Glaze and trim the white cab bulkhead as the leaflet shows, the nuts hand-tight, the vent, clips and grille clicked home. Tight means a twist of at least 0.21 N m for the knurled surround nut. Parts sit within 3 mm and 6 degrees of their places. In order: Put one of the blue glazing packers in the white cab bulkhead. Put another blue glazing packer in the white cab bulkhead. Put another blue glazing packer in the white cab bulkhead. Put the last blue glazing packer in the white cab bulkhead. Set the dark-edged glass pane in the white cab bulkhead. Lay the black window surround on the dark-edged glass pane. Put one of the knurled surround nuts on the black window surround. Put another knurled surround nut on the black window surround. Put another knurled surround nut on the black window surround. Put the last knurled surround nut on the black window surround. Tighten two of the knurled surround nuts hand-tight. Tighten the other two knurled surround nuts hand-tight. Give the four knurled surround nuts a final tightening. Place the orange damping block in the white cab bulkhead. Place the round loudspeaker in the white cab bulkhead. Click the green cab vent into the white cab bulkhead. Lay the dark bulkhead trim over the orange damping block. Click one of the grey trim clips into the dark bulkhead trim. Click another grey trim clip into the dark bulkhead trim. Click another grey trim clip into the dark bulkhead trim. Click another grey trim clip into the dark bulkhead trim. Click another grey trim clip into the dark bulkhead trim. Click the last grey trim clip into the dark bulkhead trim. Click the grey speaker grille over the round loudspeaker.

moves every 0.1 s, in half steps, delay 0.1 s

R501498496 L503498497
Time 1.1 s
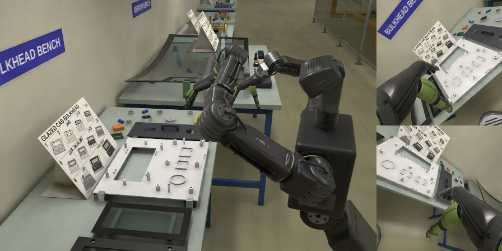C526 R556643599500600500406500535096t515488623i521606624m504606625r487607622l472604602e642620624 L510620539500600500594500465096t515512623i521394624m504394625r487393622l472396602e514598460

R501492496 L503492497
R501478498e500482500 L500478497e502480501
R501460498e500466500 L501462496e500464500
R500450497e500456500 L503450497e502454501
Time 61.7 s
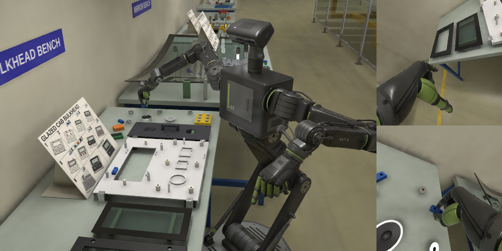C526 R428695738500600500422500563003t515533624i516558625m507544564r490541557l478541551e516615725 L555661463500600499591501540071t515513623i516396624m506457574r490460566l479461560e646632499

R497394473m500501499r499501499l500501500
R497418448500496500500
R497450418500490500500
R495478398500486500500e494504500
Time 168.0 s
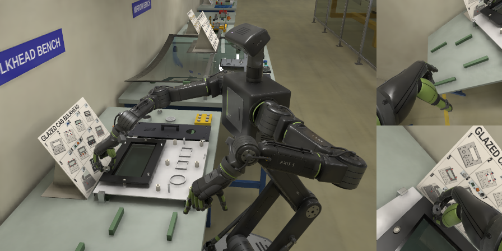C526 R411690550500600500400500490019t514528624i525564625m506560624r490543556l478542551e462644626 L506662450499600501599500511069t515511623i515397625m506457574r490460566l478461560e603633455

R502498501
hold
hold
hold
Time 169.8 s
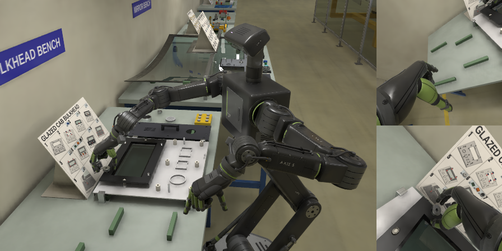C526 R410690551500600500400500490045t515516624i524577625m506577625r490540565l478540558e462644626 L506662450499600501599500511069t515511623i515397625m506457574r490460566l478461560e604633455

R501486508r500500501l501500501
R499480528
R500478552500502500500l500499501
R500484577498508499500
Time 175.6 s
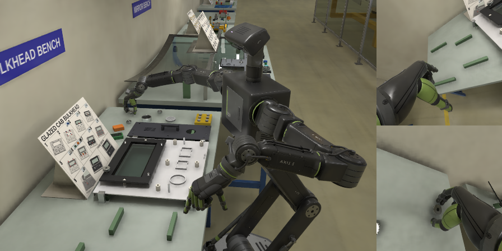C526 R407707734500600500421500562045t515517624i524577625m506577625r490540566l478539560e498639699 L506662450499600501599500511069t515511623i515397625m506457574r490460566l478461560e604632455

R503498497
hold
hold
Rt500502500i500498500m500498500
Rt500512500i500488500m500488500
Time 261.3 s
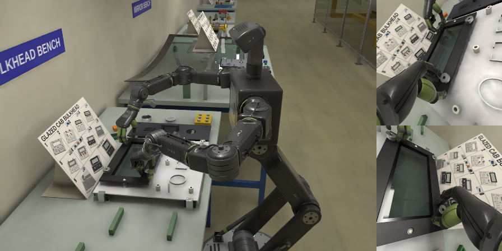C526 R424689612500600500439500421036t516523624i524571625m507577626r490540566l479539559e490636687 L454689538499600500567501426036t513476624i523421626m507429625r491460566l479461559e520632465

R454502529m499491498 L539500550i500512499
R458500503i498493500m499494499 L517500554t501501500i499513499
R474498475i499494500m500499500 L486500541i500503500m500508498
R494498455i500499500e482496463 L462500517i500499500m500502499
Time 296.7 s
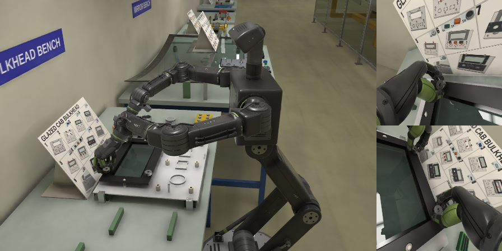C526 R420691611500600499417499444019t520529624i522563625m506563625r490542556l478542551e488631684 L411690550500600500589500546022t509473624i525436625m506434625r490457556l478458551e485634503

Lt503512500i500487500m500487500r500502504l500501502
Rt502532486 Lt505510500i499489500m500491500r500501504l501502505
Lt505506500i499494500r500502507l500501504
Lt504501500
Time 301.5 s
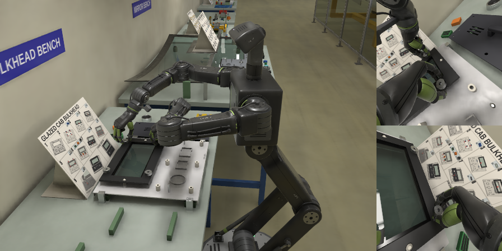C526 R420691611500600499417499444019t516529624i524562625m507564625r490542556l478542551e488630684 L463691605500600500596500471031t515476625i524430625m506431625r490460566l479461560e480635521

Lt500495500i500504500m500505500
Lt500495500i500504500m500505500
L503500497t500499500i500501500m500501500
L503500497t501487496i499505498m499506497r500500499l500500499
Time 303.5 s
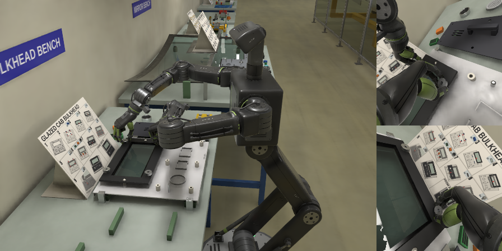C526 R420691611499600499410499457018t511529624i524561625m506564625r490543556l478542551e487629683 L462691604501600499580499440016t523469625i525433625m505444623r490458556l478459551e481633514

R502500501500516500500t509535485m499482492 L502490513504540501500t493467485i497520493m501504498r500499499
R502500501500510500500 L502490513503526503500
Rt511536485 Lt491467485
hold
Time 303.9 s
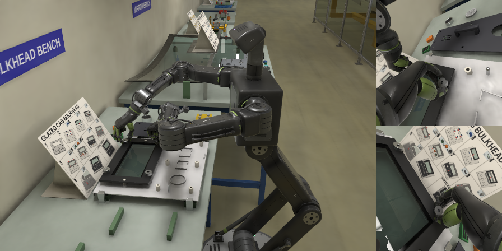C526 R420691611499600499406499465018t509529624i524560625m506564625r490543556l478542551e487629682 L462691604500600499565499424015t516469624i525433625m505444623r490457556l478458551e483633510

Rt513536485 Lt501467485i496520493m501503498
R503500503500504500500 L508490512503506500500t511472488i496519494m500509495
R503500503500518500500 L511492509501518498500t514479491
R502500501501532498500 L512494505500532500500t511487495i497516495e501486496
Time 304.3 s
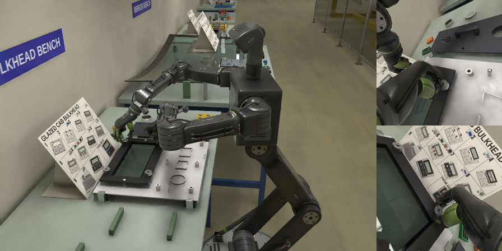C526 R420691611499600499406499467018t510529624i524560625m506564625r490543556l478542551e487629682 L461690605500600500563500422000t507449617i524439625m507445623r490457556l478458551e482633510

R502500501501538498500 L514496502500538500500t511486494m499512494
R503500503500536500500t515536484m499481491 L514496502501536498500i497516494
R503500503500524500500 L513496503501524498500t510487494
Lt510489496i498517494m497513494
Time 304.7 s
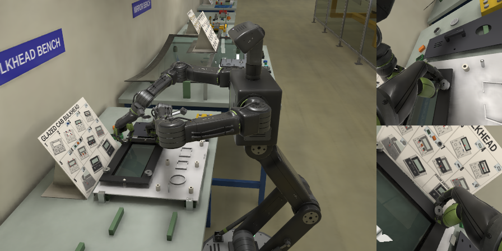C526 R420691611500600499401499490018t508529624i525560625m507564625r490543556l478542551e485629679 L460690605499600500543500410000t508448617i523438625m509443625r490457556l478458551e483630508

Rt517537484 Lt509491497i499515495m497512494
Lt509493498i499514496
Rt518537484 L516496500t509494498i498513495m498511494
L517492502t508503502i499507498m499504497r500501502l500501501
Rt519537484m498480491 L517486502t505520505i500495499m500492499r500502506l501502506
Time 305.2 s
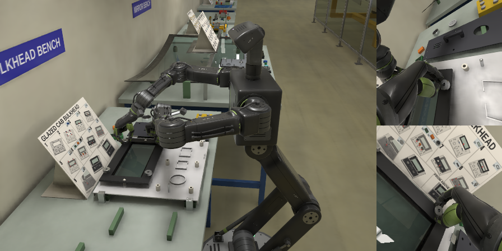C526 R420691611500600499400500491018t509529624i525560625m507564625r490543556l478542551e485629678 L460690605499600500541500409000t508448618i523439626m507442626r490457556l478458551e483630508

L520482499t505532506i501486499m500485499l501502505
L520484496t508534506i500485500m500484500l500501503
L511490496t509526502r500500502l500500502
R502500501t518536484i496482493m502480491 L503496500500496500500t503509500i500497500m499495500r500500502l500500502
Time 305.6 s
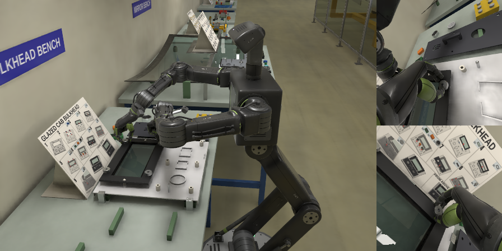C526 R420690611499600499400499491018t511529624i525561625m503564625r490543556l478542551e485629678 L463687605500600500540500409033t512476624i524427625m507428625r490459562l479461556e483629508

Re497502495 L502498501500468500500t501500500m499498500r500500502e499522504
L503500500500436500500t499497500r500500502l500500502
L503498500500422500500r500500502
L502496501500420500500r500500502
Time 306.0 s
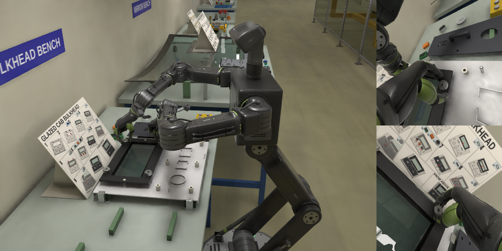C526 R420691611500600499400500492019t512529624i526561625m506564625r490543556l478542551e485629678 L463687605500600500561500421045t516484624i524424625m506424625r490459564l478461558e483632509

L500496500500420500500
L500498500499424502500
L502498501499452502500
L503498500
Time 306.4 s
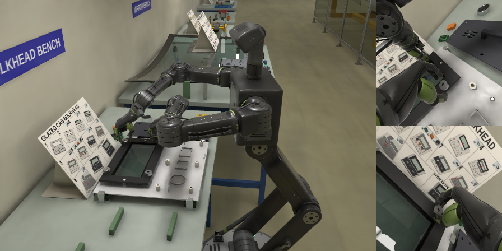C526 R420691611500600499400500492019t513529624i526561625m506565625r490543556l478542551e485629678 L463687605500600500595500468045t515483624i524424625m506424625r490459566l478461559e480634520

Rt517537483i495481492m499480490
hold
hold
hold
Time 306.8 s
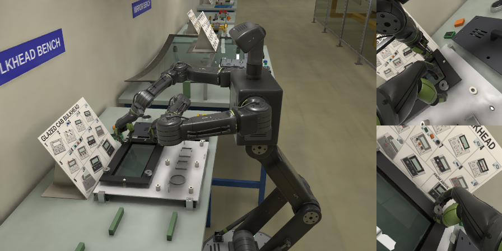C526 R420691611500600499400500492019t513529624i526561625m506564625r490543556l478542551e485629678 L463687605500600500597500475045t515483624i524424625m506424625r490459566l478461559e480635522

Rt499525488i495482492m499478489 L500506500
Rt489507496i497489495m500486494 L503512503
Rt488505499 L507514504
R507494501500500500500 L507496501
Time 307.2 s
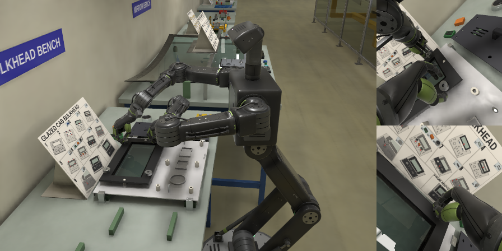C526 R418691610500600499400499492000t530555615i522555623m504559623r490543556l478542551e485629678 L462689604500600500597500475045t515483624i524424625m506424625r490459566l478461559e480636522

R506496500t489505498
hold
Rt489508497i498485495m498485494
hold
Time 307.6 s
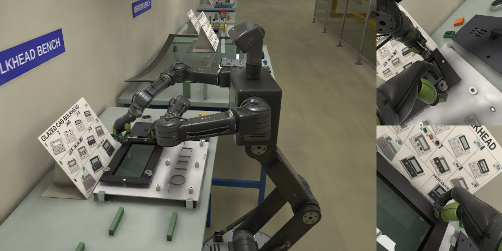C526 R418691610499600499400499492000t530555615i522556624m507559624r490543556l478542551e485629678 L463689605500600500597500475045t515483624i524424625m506424625r490459566l478461559e480636522

hold
Rt489506497i499487494m500487493 L504506501t500495500i500505500m500504500
Rt489502499i500489495m501489494 L507514501
Rt488500500i500490496m501490495 L507510501i500505500m500504500
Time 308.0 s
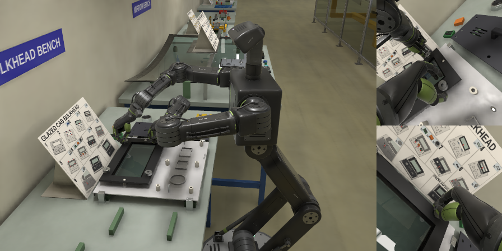C526 R418691610499600499400499492000t530555616i521556625m504558625r490543556l478542551e485629677 L463689605500600500597500475043t515482624i524425625m506424625r490459566l478461559e480636522

Rt488499501i500491497m501491496 Lt500497500i500505500m500504500
Lt500497500i500505500m500504500
R510498501500500500500t488502499m500490495 Lt500497500i500505500m500504500
Rt488502500 Lt500497500i500505500m500504500
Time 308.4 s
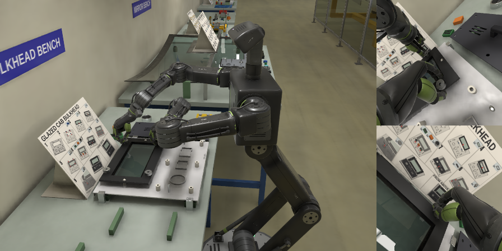C526 R418691610499600499400499492000t530553617i522556625m506558625r490543556l478542551e485629677 L463691605500600500597500475032t515477624i524432625m506430625r490459566l478461559e480637522

Lt500497500i500501500m500504500
Lt500496500i500499500m500504500
Rt488501500 Lt500496500m500505500
Rt488500500m500491495 L504498501500502500500t500501500i500501500m500501500
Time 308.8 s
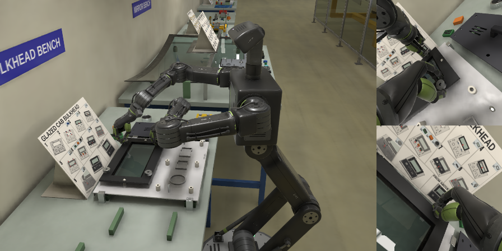C526 R418690610499600499400499492000t530553617i523556625m506558625r490543556l478542551e485629678 L463691605500600500597500475025t515474624i524433626m506434625r490459566l478461559e480637522

Ri499492497m500491496 L503498500500516500500t501489497i499508498m500506497r500500499l501500499
L503498500500532500500t502476492i498514496m500512495r500500497l501500497
Rt488502500i499491496m499490495 L504498498502540501500t503468487i497517494m499515493
L503496500502542501500t502476492i498512496m500511496r500500497l501500497
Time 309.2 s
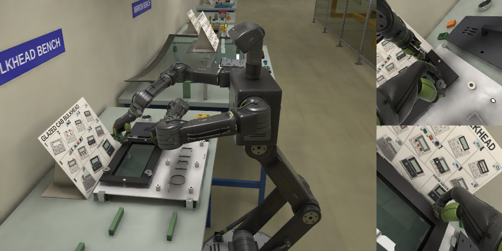C526 R418691610499600499400499492000t530553617i522556625m506559625r490543556l478542551e485629678 L463691605500600500592500460021t516472624i524436625m506436625r490459564l479461557e480637519

L503496500500542500500t500480493m500509496r500500497e507488467
Rt489503499m500489495 L503496500500540500500t498478493l500499498
Ri499490496 L504496501500540500500t497475491i498514496m500510496r500500497l500500498
L506496502502540501500t496472489i498516494m500511495l500500498
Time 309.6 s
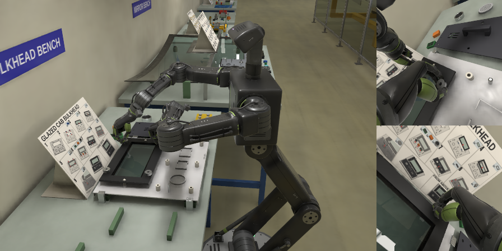C526 R418691610499600499400499492000t529553617i522555624m506558625r490543556l478542551e485629678 L463691605500600500575500434018t520470623i523436625m505439624r490460561l479460554e482635512

Rt490504498i499490496m499489495 L503496503503526500500t500471488i498517495m500513495r500499497l500499498
Rt489504499i499490497 Li498518494l500499498
Rt489504499 Lr500499498
Rt489504499m499489495
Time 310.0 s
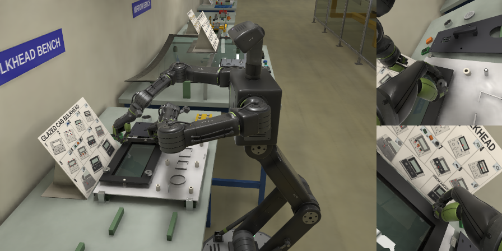C526 R418690610499600499400499492000t529552618i523556625m506558625r490543556l478542551e485629678 L462691605500600501564501423018t523470624i523436626m505440624r490459557l479459552e483635509

Rt489502500i499490497m499490496 L507496504500502500500t496469487m500511495r500499499l500499499
Rt488499501i499492497m499491497 L509498502500516500500
Rt488497502m500492497 L509498502500532500500
Rt488495502i500494497m500493497 L507498504500540500500
Rt488494503i500495498m500494497 L507498504500538500500t493469487r499499499
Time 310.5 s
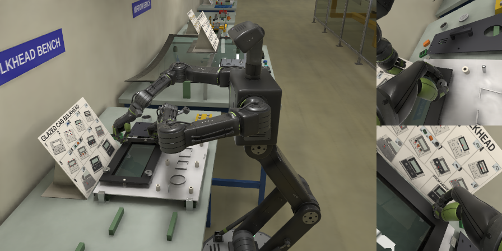C526 R418690610499600499400499492000t529552618i522556625m506558626r490543556l478542551e485629678 L462691605500600501555501417018t524470624i523435626m505440624r490458556l478458551e483634508

Rt487493503 L510498503500524500500
Rt488496503i500493498m500493497 Lt490470487
R504496501500500500500t488497502m500492497 L504498501500500500500
Lt488470487
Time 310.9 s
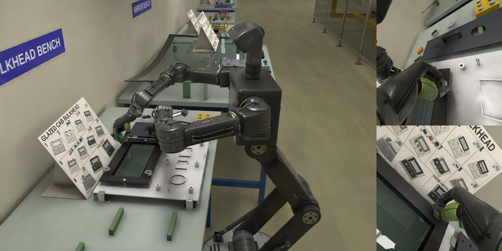C526 R418690610499600499400499492000t529552618i523557625m506558626r490543556l478542551e485629678 L462691605499600501540501408017t526470624i523435626m505441624r490457556l478458551e483633507

Rt488498501i499492497
hold
Rt488499501
Rt490499501 Lt486469487
R507494501t490494503i499496499m499496498r500499501l500500501
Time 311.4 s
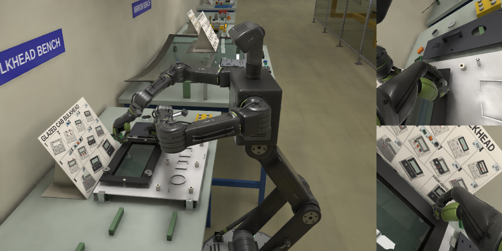C526 R418690610499600499400499493000t529551619i523556625m507557626r490543556l478542551e485629677 L462691605499600501541501409017t526470624i523435626m505441624r490457556l478458551e483633507

R507488501t491481505i500507500m500507499r500500503l500500503
R507482504t489469506i501518501m500514500r500498508l501498506
R505478507t489468505i501516500m500515499r500498505l500498504 Lt485469486
R502486510t487471502i500513499m500513500r500499503l500499502
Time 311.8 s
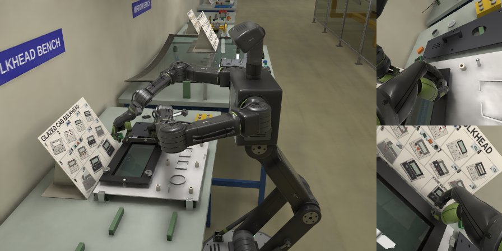C526 R419688610499600499400499492021t523532624i524568626m507567625r490542562l479540556e485628677 L462691605499600501541501409017t524470624i523434626m505441624r490457556l478458551e483633507

Rt492487500i500506499r500500502l500500502
R502498501500474500500t497498500
R501498498502440501500t501503500r500500502e512498526 Le499500502
R502496501500424503500l500500501
